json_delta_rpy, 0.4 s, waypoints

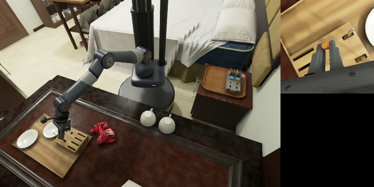R 675 -452 213, 40 -29 -87, -59 -81 0, 11. Base. Camera 1013 107 996, -65 -11 -75, -8 99 -8

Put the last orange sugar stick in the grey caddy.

{"arm": {"position": {"x": -2.5, "y": 2.5, "z": 33.7}, "rotation": {"roll": -0.1, "pitch": 0.0, "yaw": 0.0}, "grip": 0.07}, "base": {"forward": 0.0, "left": -0.1, "turn_left": 0.0}}
